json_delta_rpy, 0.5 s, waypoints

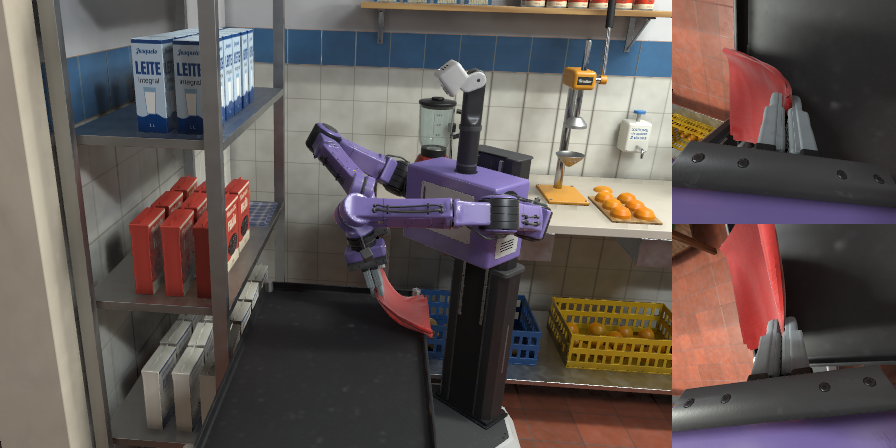R 436 39 977, 10 50 -86, 66 -68 -31, 6. L 539 141 973, -22 22 -95, 65 -69 -31, 7. Camera 1513 1101 1651, -61 -71 -35, -76 65 3

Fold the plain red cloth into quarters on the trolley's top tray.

{"right": {"position": {"x": 35.0, "y": -35.7, "z": -58.2}, "rotation": {"roll": -0.3, "pitch": -0.3, "yaw": -0.5}, "grip": 0.07}, "left": {"position": {"x": 36.3, "y": -35.0, "z": -58.3}, "rotation": {"roll": -0.1, "pitch": -0.4, "yaw": 0.0}, "grip": 0.06}}
